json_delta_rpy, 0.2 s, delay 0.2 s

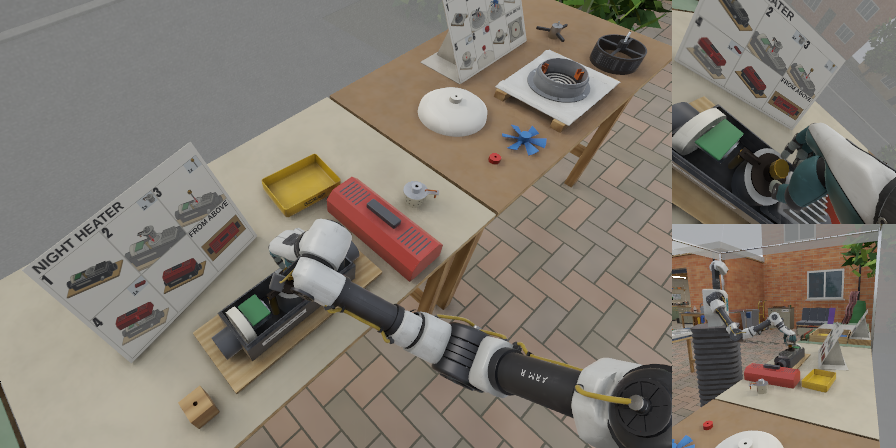R 563 -403 140, 0 0 -100, 90 -43 0, 21, tips 14 22 124, 15 72 125, 7 44 74, -10 40 65, -21 39 58. Base. Camera 314 2 931, 19 -56 -80, -95 -31 -1

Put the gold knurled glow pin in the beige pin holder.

{"arm": {"position": {"x": -0.4, "y": -0.1, "z": -0.2}, "rotation": {"roll": 0.0, "pitch": 0.1, "yaw": -23.4}, "grip": 0.21}}
